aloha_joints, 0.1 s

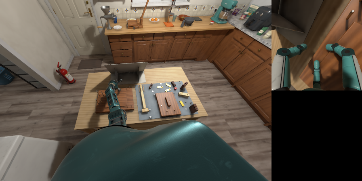R joints 14 31 51 -41 -23 -134, 662 -191 55, 36 -21 -91, -78 46 -41, 62, tips 0 -40 153, 33 19 152, -34 20 153. Torso joints 811. Base. Head -36 56. Camera 87 -42 834, 45 -33 -83, -59 -81 0
[0.242, 0.536, 0.882, -0.721, -0.403, -2.333, 0.42, 0.000, -0.040, 0.153, 0.033, 0.019, 0.152, -0.034, 0.020, 0.153, 0.811, 0.000, 0.000, 0.000, -0.629, 0.979]

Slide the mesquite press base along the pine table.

[0.227, 0.454, 1.019, -0.663, -0.461, -2.393, 0.43, 0.000, -0.040, 0.153, 0.035, 0.021, 0.153, -0.035, 0.021, 0.153, 0.811, 0.000, 0.000, 0.000, -0.629, 0.979]
